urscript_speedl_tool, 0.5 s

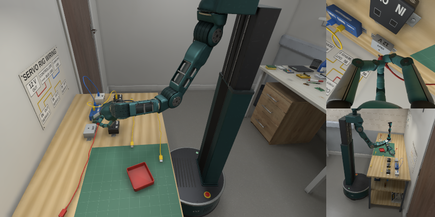R -300 602 712, -66 74 16, -2 20 -98, 6, tips 0 3 140, 13 7 150, -13 8 150. Base. Camera 701, 3 57 82, 100 -6 0

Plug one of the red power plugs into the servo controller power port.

speedl(in_tool([0.054, -0.095, -0.001, -0.07, -0.08, 1.17]), a=5)
rq_move(221)
set_thumb([0.000, -0.002, 0.000])
set_index([0.000, 0.000, 0.000])
set_middle([0.000, 0.000, -0.002])
set_base([0.000, 0.000, 0.000])
